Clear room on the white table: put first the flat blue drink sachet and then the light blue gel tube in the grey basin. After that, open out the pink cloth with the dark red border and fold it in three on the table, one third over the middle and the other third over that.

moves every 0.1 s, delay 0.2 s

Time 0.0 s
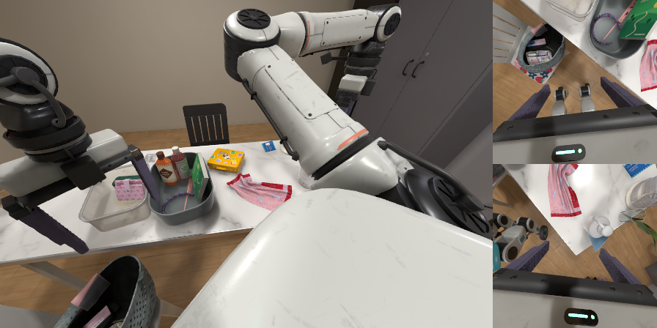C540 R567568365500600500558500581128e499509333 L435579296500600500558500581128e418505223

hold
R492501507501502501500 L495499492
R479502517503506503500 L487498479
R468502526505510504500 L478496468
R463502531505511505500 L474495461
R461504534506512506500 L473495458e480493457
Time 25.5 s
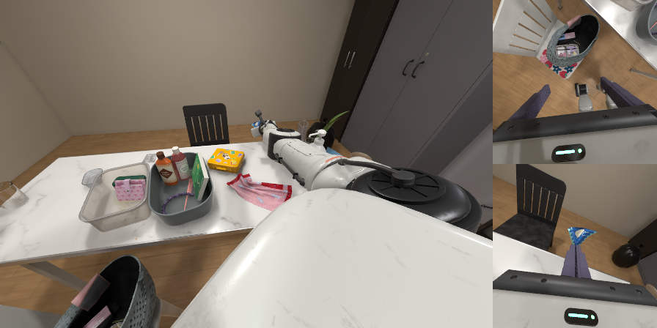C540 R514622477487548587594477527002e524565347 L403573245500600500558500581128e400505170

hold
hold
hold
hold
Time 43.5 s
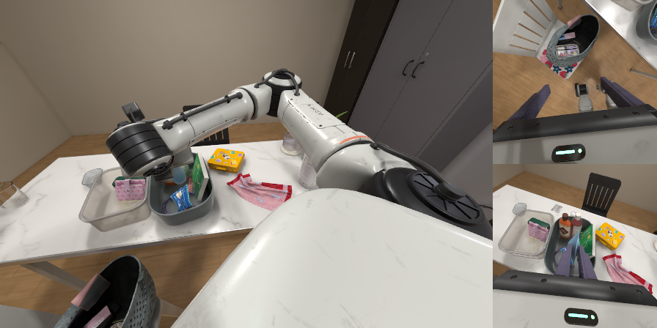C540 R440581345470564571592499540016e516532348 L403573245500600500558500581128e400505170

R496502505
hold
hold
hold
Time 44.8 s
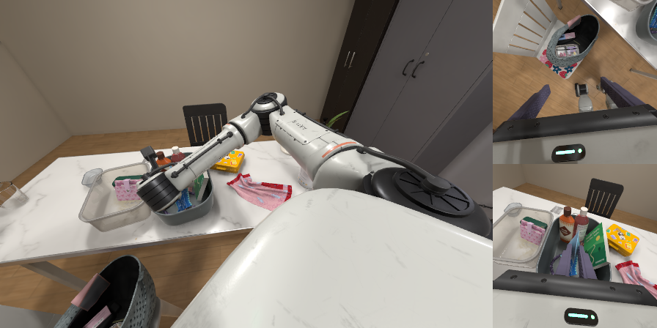C540 R433605354467557575592500540016e512544347 L403573245500600500558500581128e400505170

R509526479486500494500
R509529481484500494500e505505501
R507530484484500494500e505504501
R505528487486500494524
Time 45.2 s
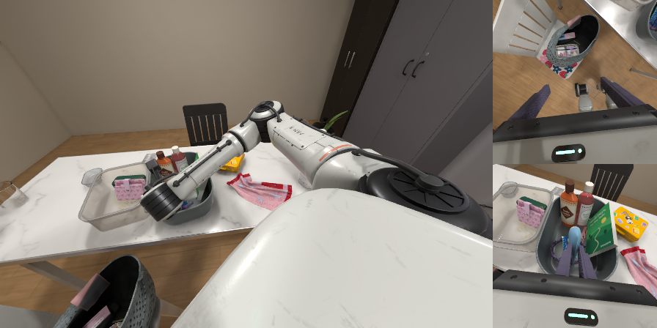C539 R436615348470567568592500540016e512549347 L403573245500600500558500581128e400505170

R503517493491500496500
hold
R501501498
hold
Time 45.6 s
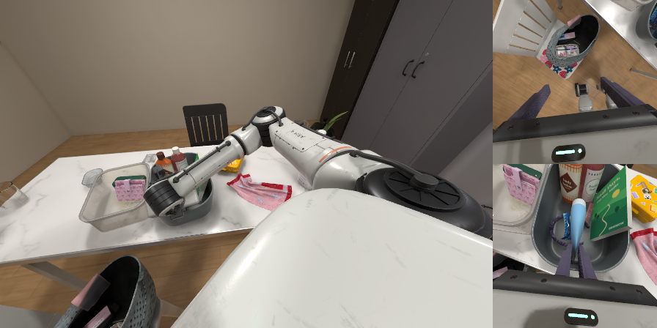C540 R439629341478583552592500540015e513552347 L403574245500600500558500581128e400505170

hold
hold
hold
hold
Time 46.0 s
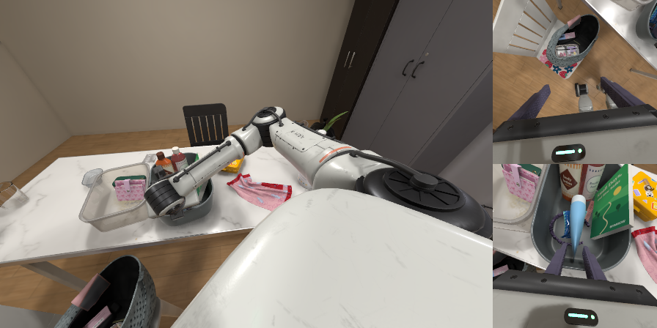C540 R439629341478583551592500540040e513552347 L403574245500600500558500581128e400505170

hold
hold
hold
R501484499
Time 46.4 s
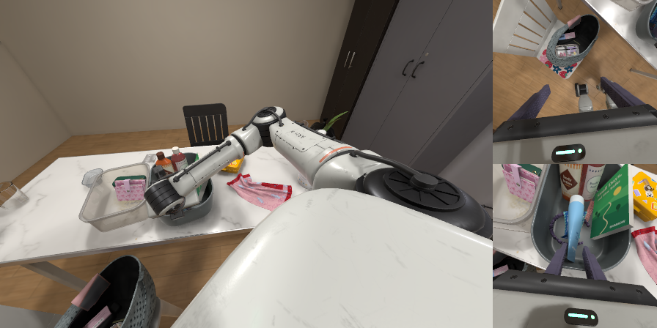C540 R439629341478583551592500540040e513552347 L403574245500600500558500581128e400505170

R503467497500500500507
R509458495499503500500e505479503
R517458494498507499528
R531468495495513499500
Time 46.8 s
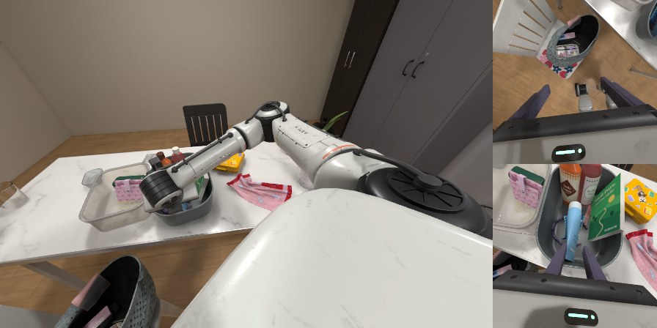C540 R440619340478583551592500540040e515549348 L403573245500600500558500581128e400505170

R544481495492519499536
R552491497492523499500
R553496499491524498516e531497505 Le500499500
R551502505490524499500e539499504
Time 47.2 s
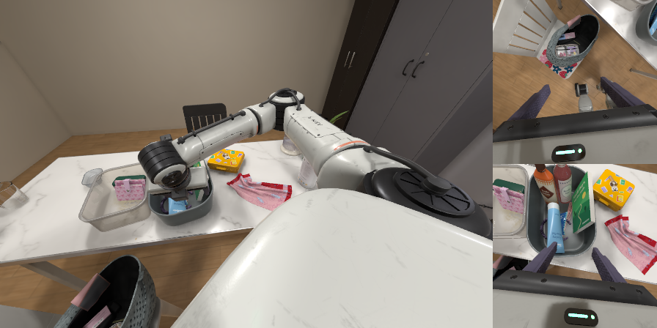C540 R453607338487587548597502522089e522542350 L403573245500600500558500581128e400505170

R548508513491524500505e544502503
R542515522491523500500
R535519528492521501500
R529522532493519502500
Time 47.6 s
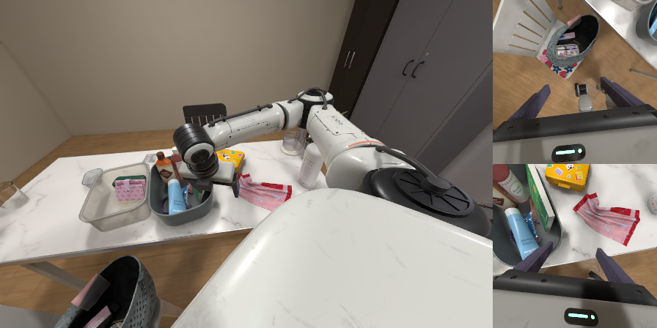C540 R477609342504593535598502482110e539542352 L403573245500600500558500581128e400505170

R525524535494518502500
R523525536494517502500
R522524535495516502500
R520520530496514502500
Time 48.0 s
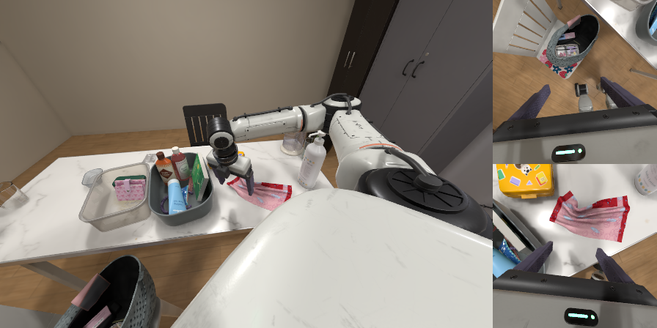C540 R489619357510597522589501454110e555545350 L403573245500600500558500581128e400505170

R515515523497511502500
R508508513498506502500
hold
R500500500501500500500
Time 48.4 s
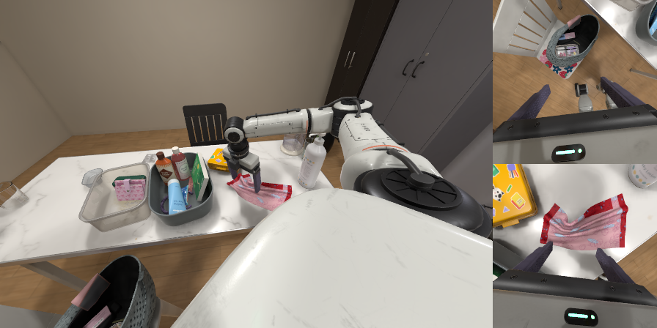C540 R497627369511598513578500437110e562546348 L403573245500600500558500581128e400505170

R500500500
R500502500
R501509501
R502517502
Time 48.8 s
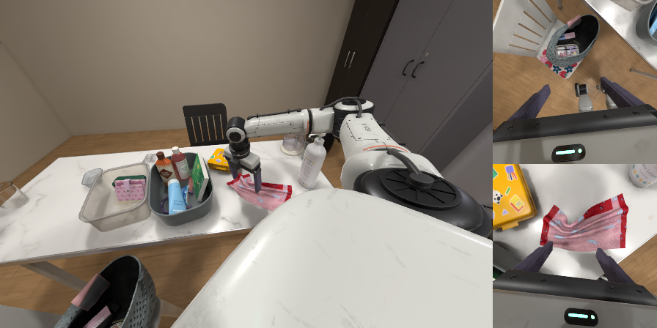C540 R497627369511598513578500437110e563546348 L403573245500600500558500581128e400505170

R502521503
R502521503
R502520503e497501501
R502520503
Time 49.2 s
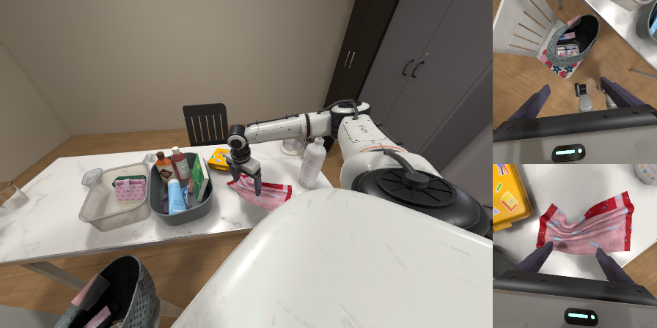C540 R498635370511598513578500437110e562548348 L403573245500600500558500581128e400505170

R502520503
R503519501500499500500
R506511494500493500500
R508503487500487500500
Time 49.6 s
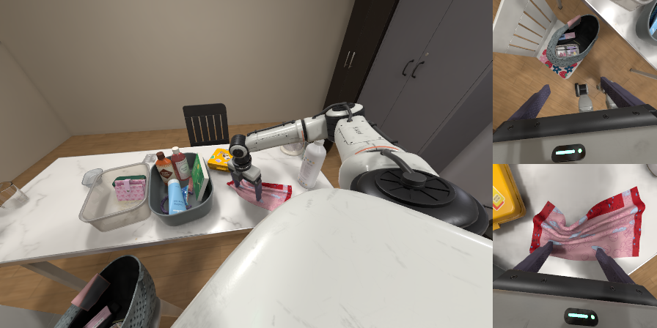C540 R499644371511598513578500437110e560549348 L403573245500600500558500581128e400505170

R511502483500484500500
R512502483500483500500
R512502483500483500500
R511502483499483500500
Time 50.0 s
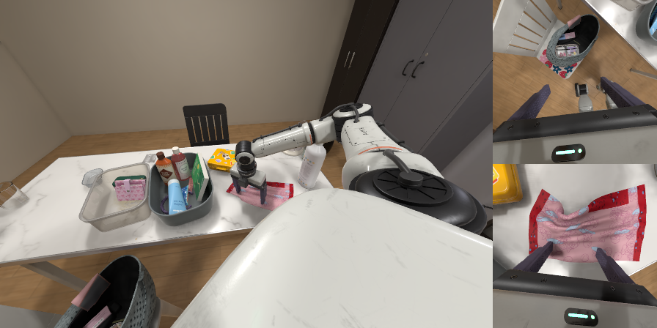C539 R503645366508598516589500454110e565549347 L403573245500600500558500581128e400505170

R511502482499483500500
R511502482500484500500
R511502482500484500500
R511502482500483500500
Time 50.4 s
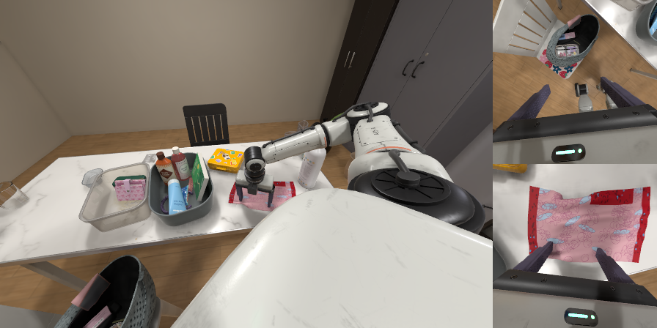C539 R506645360504599517597500475110e572548344 L403573245500600500558500581128e400505170

R511502482500483500500
R510500483499485500497
R507489490499491500500
R502475498500497500490
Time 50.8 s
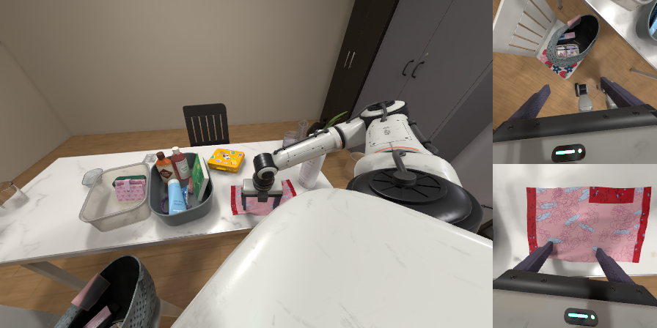C539 R511645352499598518600500503110e578546341 L403573245500600500558500581128e400505170

R496467502502500500472
R491466505505500500460
R489470507506500500461
R488474508506501500460
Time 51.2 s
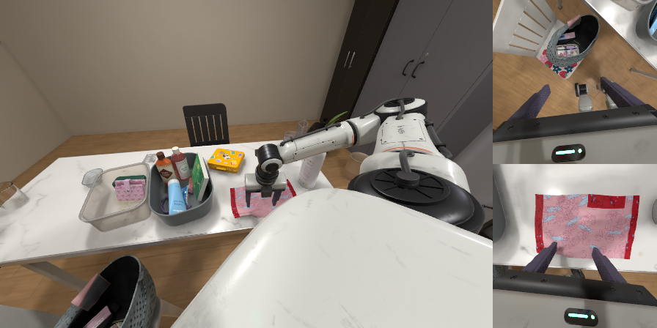C539 R511634351498598520600500509078e583543338 L403573245500600500558500581128e400505170

R488477508506500500472
R490480506505500500500
R493488503503500501500
R498496501
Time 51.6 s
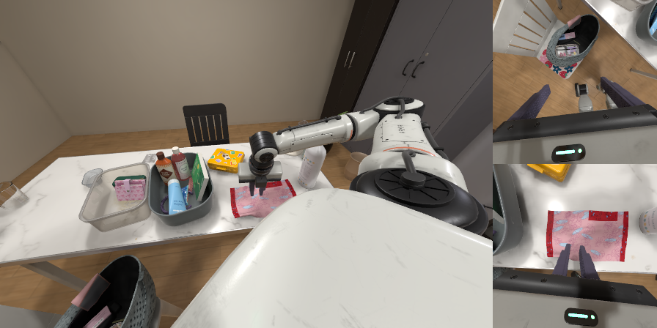C540 R506622354498596529600500508022e582543339 L403573245500600500558500581128e400505170

hold
hold
R489509503498499499500
R477517505496497499500
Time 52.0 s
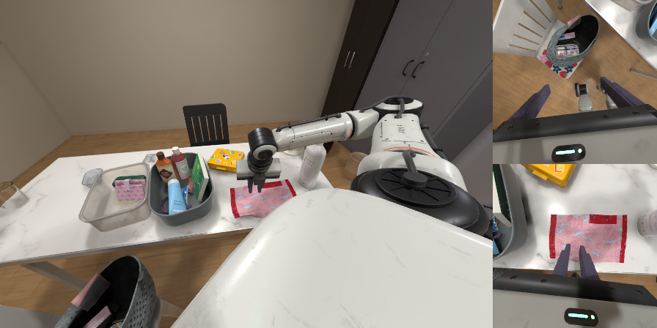C540 R505620354497595530600500508022e581543339 L403573245500600500558500581128e400505170

R470522506495496499500
R467524507494495499500e466507517
R467525507494495500500
R470524507495496500500
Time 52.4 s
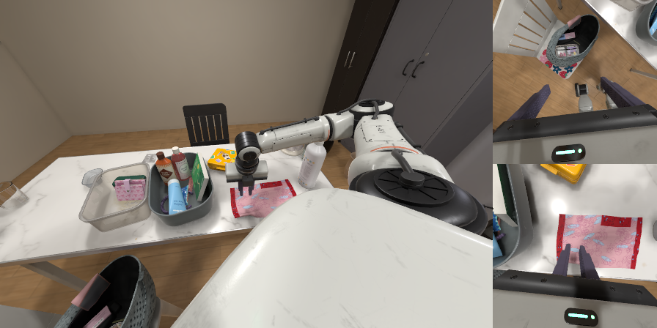C540 R495628356498597524599499513022e572546344 L403573245500600500558500581128e400505170

R481525503497497500500
R491524502
R497522501499499501500
R499518500
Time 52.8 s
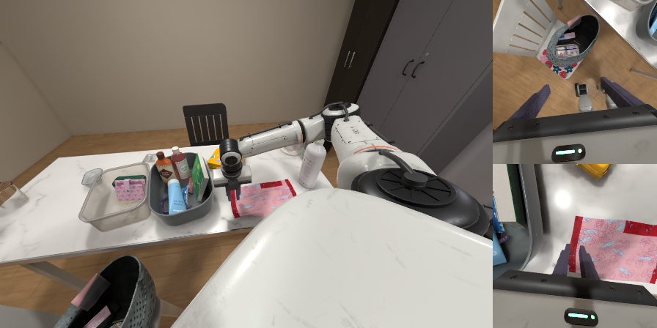C540 R484639359497598517598499518022e558550349 L403573245500600500558500581128e400505170

R500510500
R500503500
R501502500
R501502500500500500493
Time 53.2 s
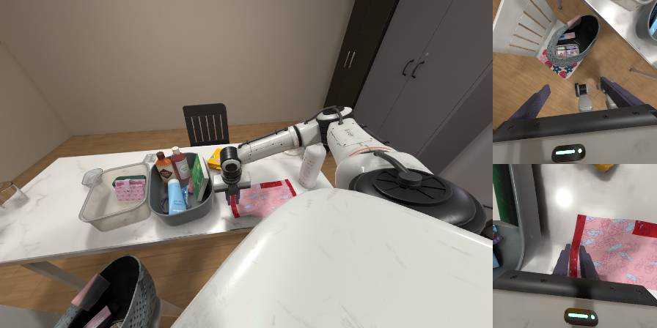C540 R483645359497599517598500519022e556552349 L403573245500600500558500581128e400505170

hold
hold
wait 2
R501502499500500500494
hold
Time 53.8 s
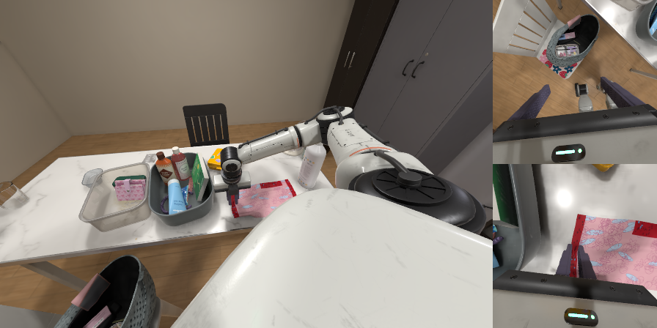C539 R483645359496599517598500519015e556552349 L403573245500600500558500581128e400505170

R501502500500500499497
hold
R501502500500500500497
hold
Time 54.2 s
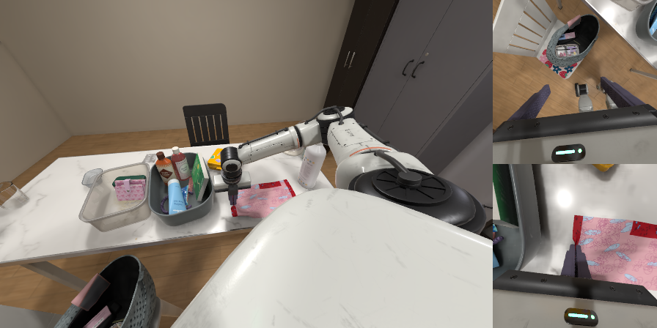C539 R483645359497599517598500519003e556552349 L403573245500600500558500581128e400505170

hold
hold
hold
R502497500499501507500
R504491500498501514500
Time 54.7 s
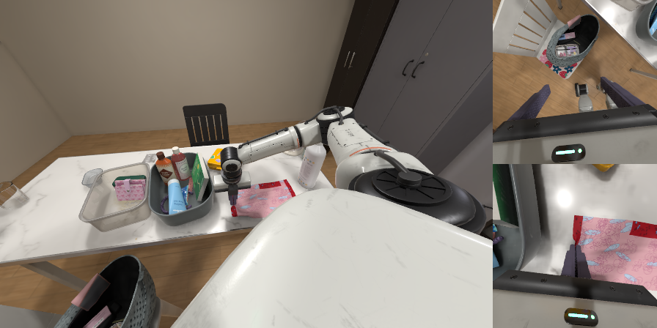C539 R483645359496599517598500519002e556552349 L403573245500600500558500581128e400505170

R505487501497500517500
R505486501497499517500
R507487501496500517500
R509488501496500517500
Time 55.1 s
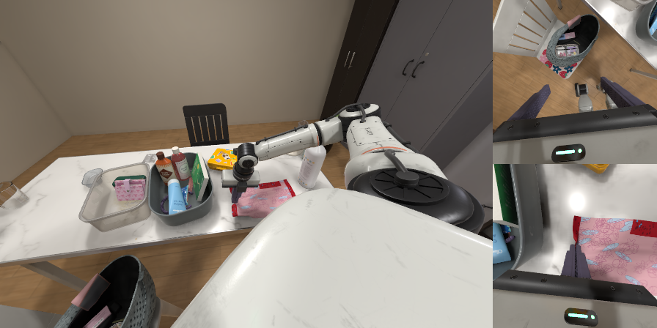C539 R485641359477596513596521518002e568549346 L403573245500600500558500581128e400505170

R510488501497500517500
R512489501497500516500
R514489502497500516500
R517489504497500517500e526493477
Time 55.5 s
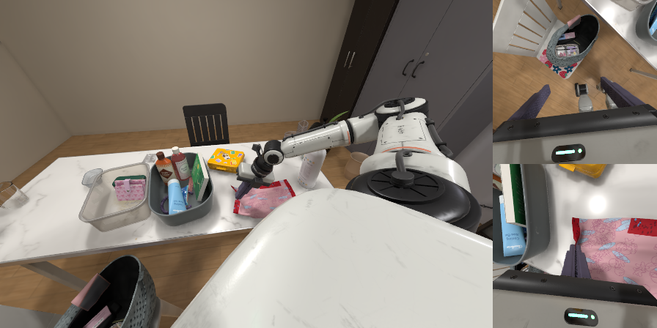C540 R488636359456589509589543517002e584543337 L403573245500600500558500581128e400505170

R522490505497500515500e525500475
R524491506498500514500
R529494505499499510500
R535497506
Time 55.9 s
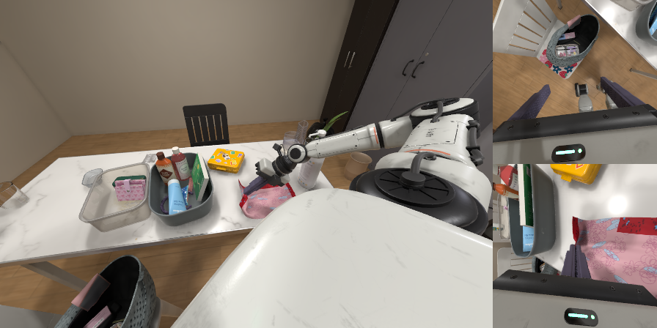C540 R498631362434575505575565513002e595540327 L403574245500600500558500581128e400505170

R540504506500500497500
R542514507501500491500
R536523506502500487500
R526528505503500486500
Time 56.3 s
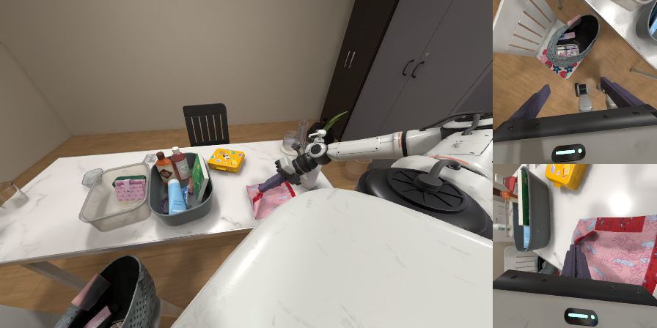C540 R514632365432573505573567513002e604542316 L403573245500600500558500581128e400505170

R514524503502500489522
R505511501501500495500
hold
R501500500
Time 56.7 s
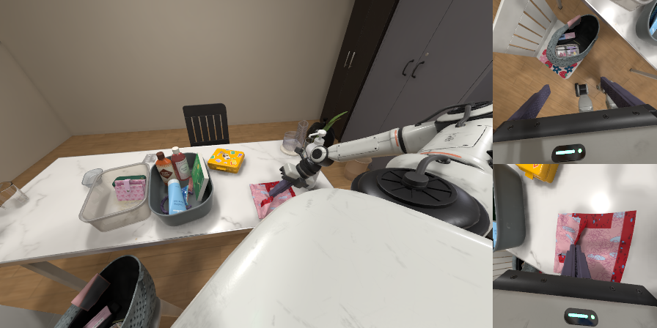C540 R524642366445583507583554516002e602539319 L403573245500600500558500581128e400505170

hold
hold
hold
hold
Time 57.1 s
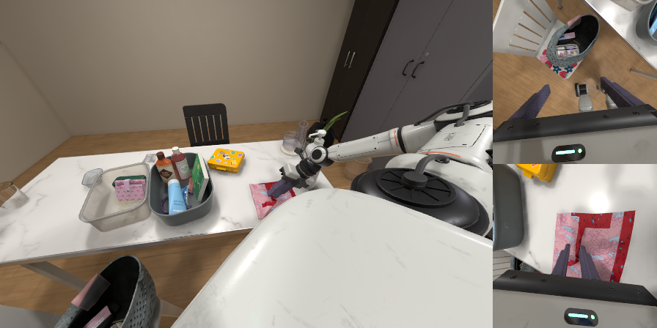C540 R524642366445583507583553516024e602538319 L403573245500600500558500581128e400505170

R503493500500500499500
R509482500501500497500
R509479496503501493500
R502483491505502488500
R495488487507502485500
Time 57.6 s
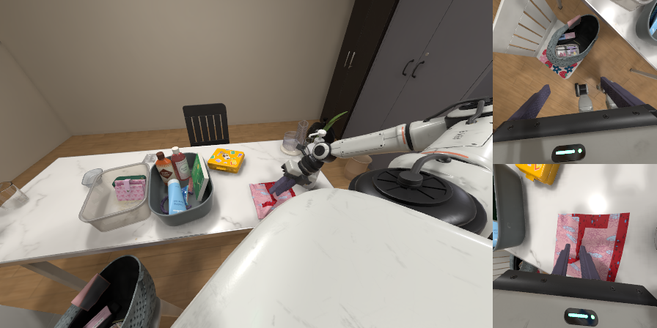C540 R526638366447584508584551516024e603536317 L403573245500600500558500581128e400505170

R491491485507502484500
R491492486507503484500
R492491489508503484500
R493490489509503485500
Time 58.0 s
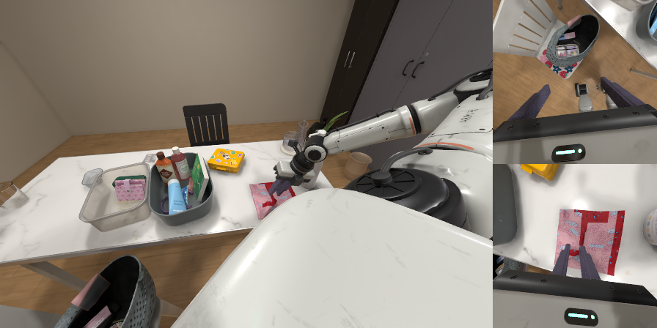C539 R525632360470593519595527518024e599524319 L403574245500600500558500581128e400505170

R493490489508503485500
R495492492506502488500
R498496497
hold
